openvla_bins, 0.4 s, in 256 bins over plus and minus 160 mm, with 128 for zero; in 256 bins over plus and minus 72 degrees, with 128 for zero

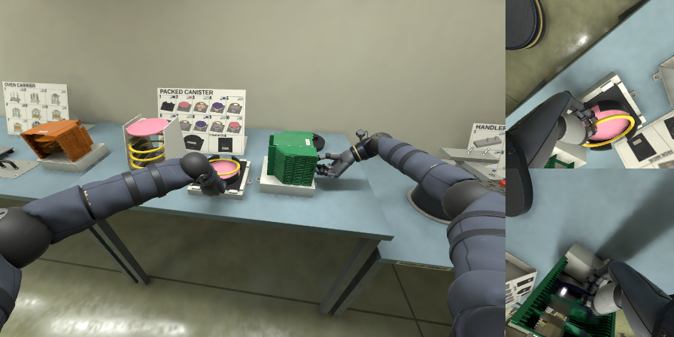R 228 -24 733, -99 -8 10, 0 79 62, 7, tips 15 36 125, 24 58 125, 6 58 125, -10 40 66, -22 39 60. L -135 24 692, 11 -35 93, 2 -93 -36, 0, tips 15 -39 124, 23 -53 126, 6 -54 125, -10 -43 56, -22 -42 51. Base. Head -17 38. Camera 530, 0 -79 -62

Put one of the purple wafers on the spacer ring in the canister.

127 128 128 128 128 128 0 128 129 128 128 125 128 128 124 128 128 128 128 128 128 128 128 139 136 113 127 129 0 127 131 130 128 126 130 129 126 130 128 128 128 128 128 128 128 128 128 128 128
